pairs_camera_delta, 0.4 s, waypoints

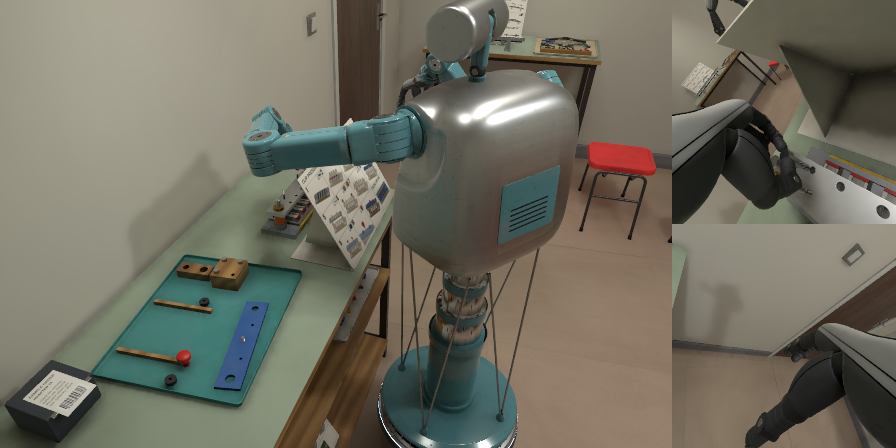R 254 -384 1705, 3 82 57, -50 -48 72, 96, tips 15 -12 123, 21 106 124, 4 106 125. L -96 -178 1609, 6 81 59, -77 41 -49, 3, tips 18 -33 106, 19 -59 107, 6 -45 63. Base. Camera 898, -3 -82 -57

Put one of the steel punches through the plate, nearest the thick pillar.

R: position x=+0 y=+0 z=+0 | L: position x=+0 y=+15 z=+9 rotation rx=+0.1 ry=+0.3 rz=-0.5 grip=-3 thumb thumb_x=+0 thumb_y=-2 thumb_z=-2 index index_x=+1 index_y=+5 index_z=-3 middle middle_x=+0 middle_y=+0 middle_z=+0
